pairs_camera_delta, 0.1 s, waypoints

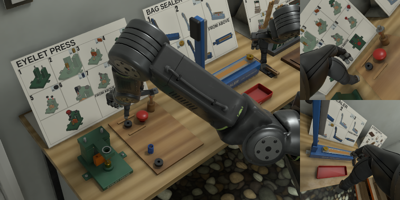R 331 -133 1118, -1 73 68, -5 -68 73, 81, tips 13 -10 103, 18 89 104, 3 89 105, -11 90 102, -24 88 86. L -87 33 1179, -2 73 68, 42 62 -66, 41, tips 12 -12 105, 20 -66 106, 5 -66 106, -9 -34 55, -18 -33 50. Base. Camera 939, 1 -73 -68

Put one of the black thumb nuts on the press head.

R: position x=+0 y=+0 z=-1 rotation rx=+0.0 ry=-0.1 rz=+0.1 | L: position x=+10 y=+6 z=+33 rotation rx=+0.2 ry=-11.2 rz=-10.6 grip=-1 thumb thumb_x=+0 thumb_y=+0 thumb_z=+0 middle middle_x=+0 middle_y=-1 middle_z=+0 ring ring_x=+0 ring_y=+0 ring_z=+0 little little_x=+0 little_y=+0 little_z=+0 | base forward=+0 left=+1 turn_left=+0.0
